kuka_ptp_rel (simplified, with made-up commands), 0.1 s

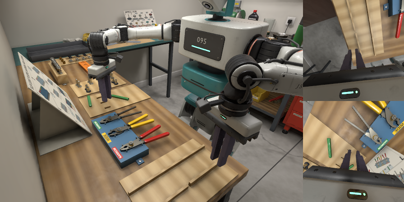R joints 85 41 -79 92 87 -98 -69, 500 -213 82, 0 0 -100, 87 48 0, 21. L joints 98 69 -90 114 96 -96 -143, 402 328 113, 0 0 -100, -13 -99 0, 15. Torso joints 355. Base. Camera 763 508 521, -50 -69 -53, -81 58 1

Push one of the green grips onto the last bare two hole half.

R: PTP_REL {A1 -0.29, A2 1.29, A3 0.66, A4 -2.58, A5 -0.24, A6 0.20, A7 4.53}
